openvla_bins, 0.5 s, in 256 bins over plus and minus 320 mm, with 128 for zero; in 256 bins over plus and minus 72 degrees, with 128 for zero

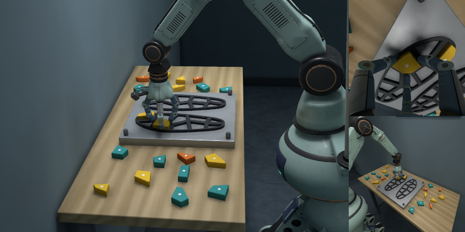R -43 14 1515, 4 88 47, 0 -47 88, 54, tips 0 -35 146, 30 18 146, -30 17 147. Base. Camera 784, -4 -88 -47

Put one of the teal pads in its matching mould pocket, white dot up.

137 132 108 127 111 119 80 128 129 128 127 127 128 129 128 128 128 128 128
